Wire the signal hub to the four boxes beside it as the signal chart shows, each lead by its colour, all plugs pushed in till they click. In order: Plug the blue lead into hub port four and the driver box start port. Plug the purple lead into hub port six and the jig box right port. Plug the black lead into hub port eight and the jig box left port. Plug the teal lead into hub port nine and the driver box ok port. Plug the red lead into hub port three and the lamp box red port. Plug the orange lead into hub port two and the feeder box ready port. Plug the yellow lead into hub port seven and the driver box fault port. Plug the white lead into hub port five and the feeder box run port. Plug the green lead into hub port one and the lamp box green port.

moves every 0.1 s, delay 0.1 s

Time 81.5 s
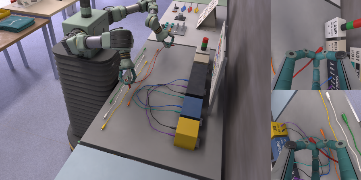C538 R491693510514581443480559578002t500493629i509504632m491504632e483610481 L564686618562578512576437516002t500507630i509496633m491497633e525632679

R509492558498487498500e525493563 L525501515500509498500
R522493553497484498500 L525502515500509498500
R535494547497482497500 L525503514500510498500
R543496542498482497500 L524504513500510497500
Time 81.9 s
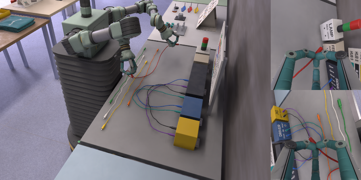C538 R496690531525578443470562572002t500493629i509504632m491503632e493605506 L574687623564577505576436508002t500507630i509496633m491497633e520637688

R548498537498481497500e511519518 L524505513500510497500
R550499534497481496500e512526511 L524506513500509497500
R552501532497481496500 L524507513500509498500
R554502530497481496500 L524509513500509498500
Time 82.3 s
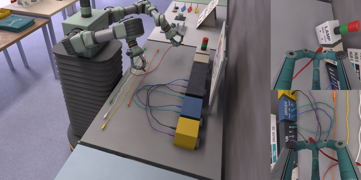C538 R514690545540575448457566562002t500493629i509503632m491503632e497610515 L583689628566575497575434499002t500507630i509496633m491497633e516641693

R556504526497481496500 L523511513500510498500
R557507523497481496500e510551494 L522512512500510498500
R557510519497481496500e508559489 L521513511500509498500
R558513516497481496500e505567489 L521515510501509498500e499504501
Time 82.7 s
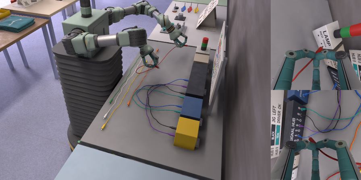C538 R535692556554572456446570548002t500493629i509503632m491503632e501623516 L592694633566574489573433490002t500507630i509496633m491497633e513644696

R558516511497481496500e501568488 L519518510501509498500e499510500
R558520507497481495500e498563491 L518520509500510498500
R556523501496481495500 L515522508500509498500
R554527497496481495500 L512524507500509498500
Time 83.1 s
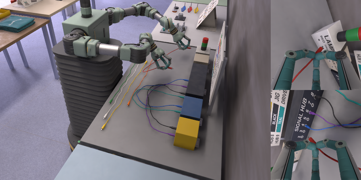C538 R557698560565568467440573532002t500493629i509503632m491503632e502645513 L599701636566573482570431481002t500507630i509496633m491497633e512647697

R546528494497484496500 L507523504500507498500
R537525492499488497500 L504520502500505499500
R526520492 L501515500500503499500
R517515492 L500510500
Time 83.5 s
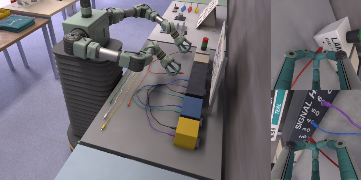C538 R573708559572565476438576519002t500493629i509503632m491503632e500656511 L603709637566572477567430475002t500507630i509496633m491497633e512650697

R509508495500499499500 L499505499
R503503497
hold
R498499499
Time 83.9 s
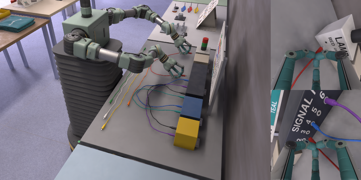C538 R577711558573564477438577518002t500493629i509503632m491503632e500659511 L603712637566571476567430475002t500507630i509496633m491497633e512652696

hold
Rt500504498
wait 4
R498498498m512495492 L498497499
L498497498
hold
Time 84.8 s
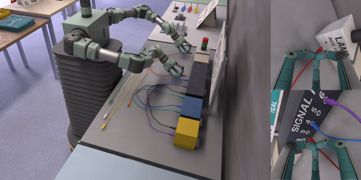C538 R577711558573564477438577518001t500493629i509503632m491503632e500659511 L603712637566571476567430475002t500507630i509496633m491497633e512652696

Ri488495492
hold
hold
R502500498501500503500t500505498 L502499498
